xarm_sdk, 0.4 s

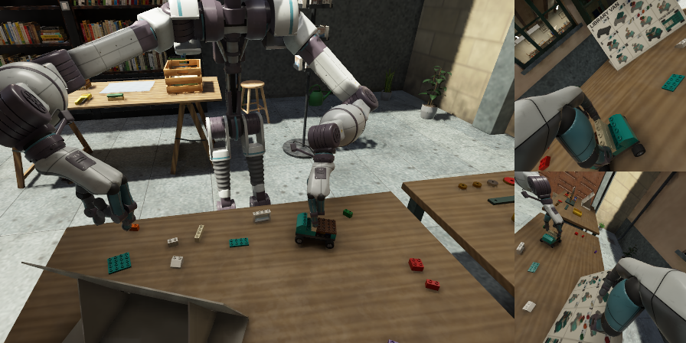R 766 -428 319, 0 0 -100, 52 86 0, 26, tips 22 26 153, 22 90 155, 9 54 92. L 628 115 101, 6 4 -100, -90 43 -4, 37, tips 21 -19 153, 21 -96 155, 9 -56 79. Base. Camera 1313 -267 723, -83 23 -52, 27 96 -1
right.set_servo_cartesian([766.1, -427.7, 318.5, -179.8, 0.1, 149.0])
right.set_gripper_position(185)
right.move_thumb(21.8, 25.7, 153.2)
right.move_index(22.2, 89.9, 154.7)
right.move_middle(8.9, 54.3, 92.4)
left.set_servo_cartesian([627.7, 115.1, 101.0, -177.9, 3.4, -115.2])
left.set_gripper_position(265)
left.move_thumb(20.9, -18.9, 153.0)
left.move_index(21.1, -96.5, 154.7)
left.move_middle(8.9, -56.3, 78.9)
base.move(0.0, 0.0, 0.0)

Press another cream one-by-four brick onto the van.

right.set_servo_cartesian([766.2, -427.6, 318.2, -179.8, 0.1, 149.0])
right.set_gripper_position(182)
right.move_thumb(21.8, 25.8, 153.2)
right.move_index(22.2, 89.6, 154.7)
right.move_middle(8.9, 53.9, 91.8)
left.set_servo_cartesian([628.8, 117.1, 102.8, -178.6, 1.6, -115.3])
left.set_gripper_position(156)
left.move_thumb(22.9, -45.7, 148.1)
left.move_index(24.1, -73.1, 150.7)
left.move_middle(8.9, -55.7, 78.8)
